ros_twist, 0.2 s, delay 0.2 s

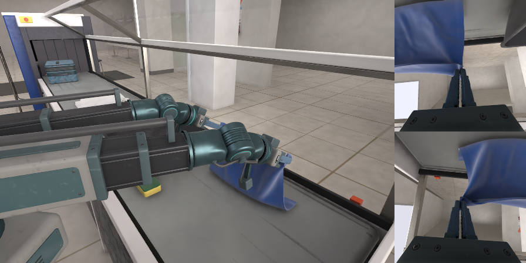R 411 -777 197, 61 -61 -50, 71 71 0, 4. L 605 -585 198, 61 -62 -49, 71 70 -1, 4. Camera -139 -611 529, 90 13 -42, 13 -99 -1

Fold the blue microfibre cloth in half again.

right_twist: {linear: {x: -0.023, y: 0.023, z: -0.001}, angular: {x: 0.00, y: 0.00, z: 0.00}}
right_gripper: {position: 0.006}
left_twist: {linear: {x: -0.024, y: 0.023, z: 0.000}, angular: {x: 0.00, y: 0.00, z: 0.00}}
left_gripper: {position: 0.000}
